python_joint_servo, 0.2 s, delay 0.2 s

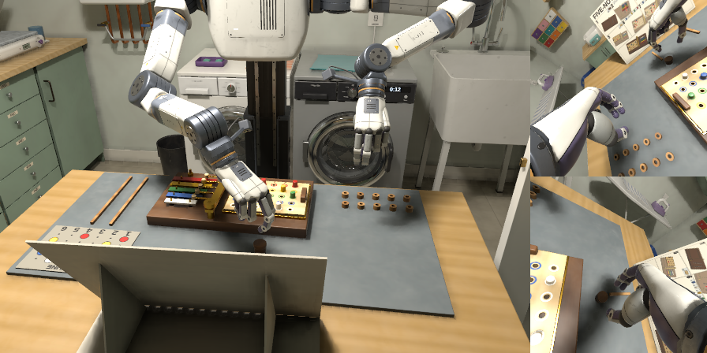R joints 49 7 -52 65 51 -60 -19, 623 51 943, -1 0 -100, 54 84 0, 46, tips 15 17 124, 23 78 126, 6 78 125, -10 40 66, -21 39 59. L joints 87 75 -113 131 34 -55 75, 450 286 1020, 0 0 -100, -100 3 0, 24, tips 15 -28 124, 24 -67 126, 6 -66 126, -10 -40 66, -21 -39 60. Torso joints 838. Base. Camera 1418 181 1490, -87 -11 -48, -12 99 -2
right.servo_j([0.848, 0.116, -0.900, 1.138, 0.893, -1.048, -0.326])
right.gripper.move(0.046)
right.move_thumb(0.015, 0.017, 0.124)
right.move_index(0.023, 0.078, 0.126)
right.move_middle(0.006, 0.078, 0.125)
right.move_ring(-0.010, 0.040, 0.066)
right.move_little(-0.021, 0.039, 0.059)
left.servo_j([1.514, 1.317, -1.972, 2.279, 0.589, -0.962, 1.301])
left.gripper.move(0.024)
left.move_thumb(0.015, -0.028, 0.124)
left.move_index(0.024, -0.067, 0.126)
left.move_middle(0.006, -0.066, 0.126)
left.move_ring(-0.010, -0.040, 0.066)
left.move_little(-0.021, -0.039, 0.060)
torso.move(0.838)
base.move(0.000, 0.000, 0.000)

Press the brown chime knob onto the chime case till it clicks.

right.servo_j([0.815, 0.053, -0.913, 0.992, 0.884, -0.934, -0.401])
right.move_ring(-0.010, 0.040, 0.067)
left.servo_j([1.524, 1.361, -1.966, 2.263, 0.623, -0.928, 1.239])
left.move_middle(0.006, -0.067, 0.126)
left.move_ring(-0.010, -0.040, 0.065)
left.move_little(-0.021, -0.039, 0.059)
base.move(0.000, 0.000, -0.001)
